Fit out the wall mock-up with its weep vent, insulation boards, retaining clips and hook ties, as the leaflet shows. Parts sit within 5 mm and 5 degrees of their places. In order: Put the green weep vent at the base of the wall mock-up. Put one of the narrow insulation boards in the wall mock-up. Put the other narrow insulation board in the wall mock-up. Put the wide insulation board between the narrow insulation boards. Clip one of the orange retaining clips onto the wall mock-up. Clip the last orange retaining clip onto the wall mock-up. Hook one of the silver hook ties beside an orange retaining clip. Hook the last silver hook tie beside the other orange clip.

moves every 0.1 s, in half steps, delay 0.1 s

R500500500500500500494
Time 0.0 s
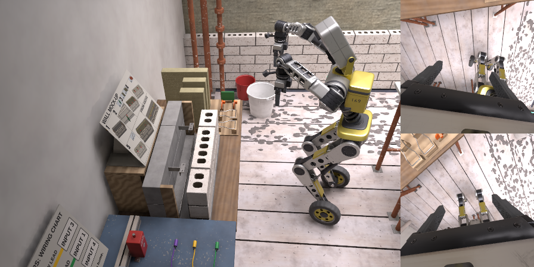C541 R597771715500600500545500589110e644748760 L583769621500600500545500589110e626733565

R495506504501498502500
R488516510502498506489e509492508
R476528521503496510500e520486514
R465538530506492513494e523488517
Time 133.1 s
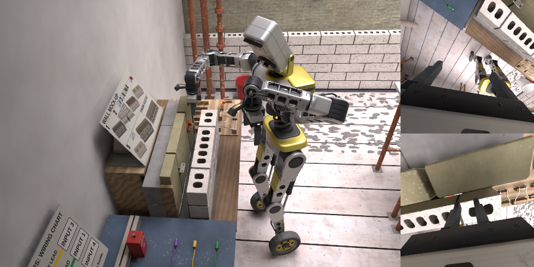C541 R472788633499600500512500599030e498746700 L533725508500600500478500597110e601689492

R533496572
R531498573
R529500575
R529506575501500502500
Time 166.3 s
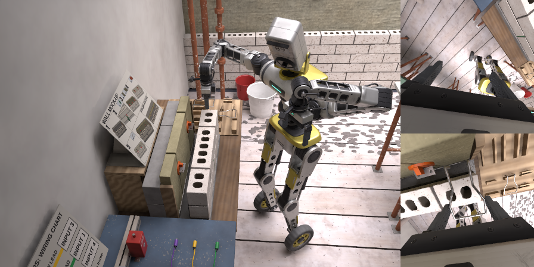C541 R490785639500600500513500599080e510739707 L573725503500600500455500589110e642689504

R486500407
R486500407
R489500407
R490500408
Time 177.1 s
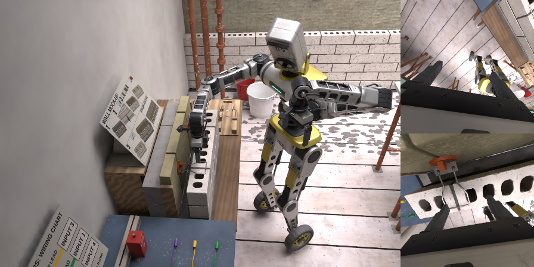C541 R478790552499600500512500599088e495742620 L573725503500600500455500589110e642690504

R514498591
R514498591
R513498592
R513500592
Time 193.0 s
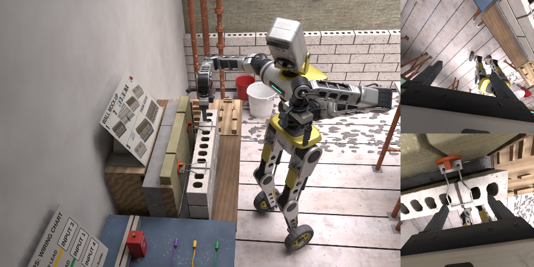C541 R487787624500600500512500599091e500750693 L573725503500600500455500589110e642690504

R511480577500500500503
R511484577
R511488577502500499504
R509492579
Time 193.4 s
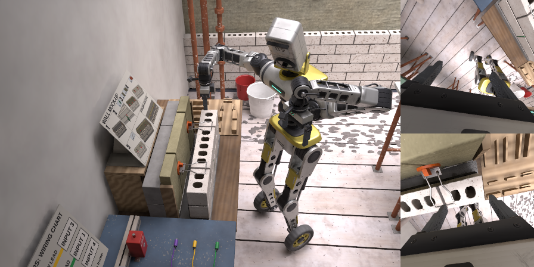C541 R489782641500600500512500599097e511743708 L573725503500600500455500589110e642690504

R509492579500500500503
R509492579
R511494577500500500503
R510496576
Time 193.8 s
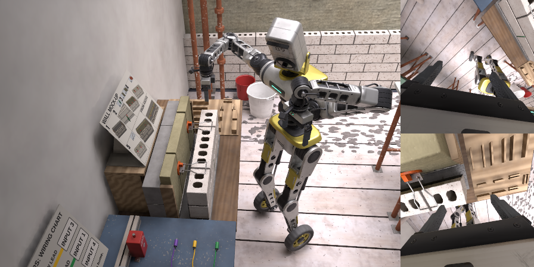C541 R490780658500600500512500599104e528732720 L573725503500600500455500589110e642690504

R508496574502500499503e573468521
R507498570
R506498563
R508500546500500500500
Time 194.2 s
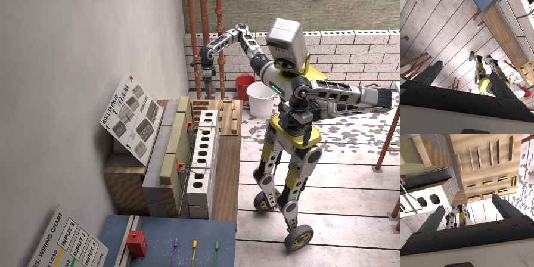C541 R492779676500600501512499599110e547723725 L573725503500600500455500589110e642690504

R505500530
R502500514
hold
hold
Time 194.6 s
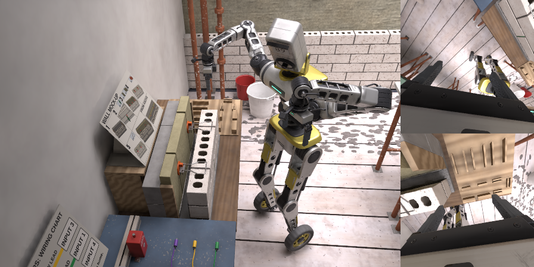C541 R493779682500600500512500599110e551721725 L573725503500600500455500589110e642690504

hold
hold
hold
hold
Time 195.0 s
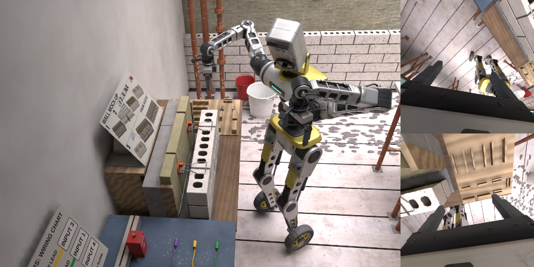C541 R493779682500600500512500599110e550721725 L573725503500600500455500589110e642690504

hold
hold
hold
hold
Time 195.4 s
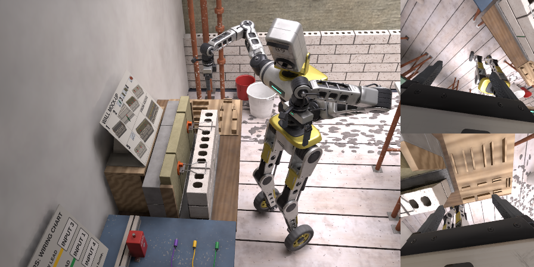C541 R493779682500600500512500599110e550721725 L573725503500600500455500589110e642690504

done
